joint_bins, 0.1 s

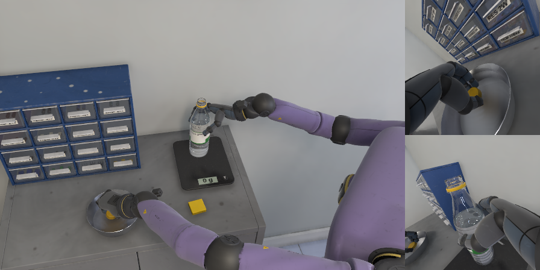R joints 63 15 -41 82 -148 51 -99, 696 -41 152, 29 79 -53, 95 -32 5, 50, tips 21 10 105, 26 76 106, 7 76 106. L joints 98 25 -119 47 67 -25 55, 777 293 30, 28 1 -96, -96 -6 -28, 21, tips 18 -20 105, 26 -57 107, 7 -57 107. Torso joints 320. Camera 179 756 997, 40 -62 -68, -83 -55 2

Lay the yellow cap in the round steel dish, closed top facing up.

128 128 128 128 128 128 128 108 128 128 128 128 128 128 128 128 128 127 128 128 128 128 128 128 18 128 128 128 128 128 128 128 128 128 128
